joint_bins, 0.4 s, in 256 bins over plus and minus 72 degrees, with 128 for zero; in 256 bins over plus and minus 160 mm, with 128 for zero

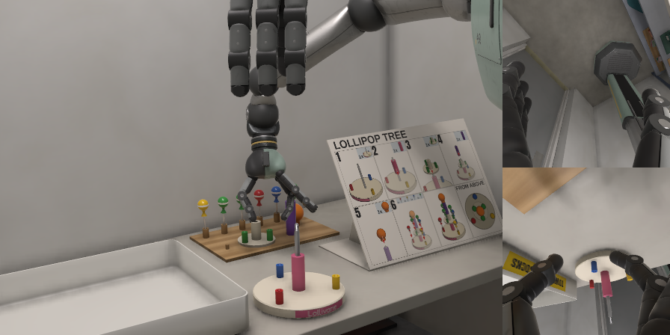R joints 86 56 -122 70 -53 34 -82, 518 -406 109, -8 42 -91, -98 -18 0, 53, tips 0 -36 144, 23 102 129, 0 35 146, -23 100 132. L joints 1 134 13 119 -75 44 -140, 389 401 506, 0 0 -100, 0 -100 0, 126, tips 0 76 145, 23 -74 147, 0 -74 147, -23 -74 147. Torso joints 914. Base. Camera 315 1023 562, 16 -96 -23, -99 -15 -4

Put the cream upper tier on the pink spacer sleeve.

131 127 127 127 124 104 141 108 128 128 128 128 128 128 128 128 128 128 128 128 128 128 128 128 128 128 128 255 128 128 128 128 128 128 128 128 128 128 128 128 128 128 128 128
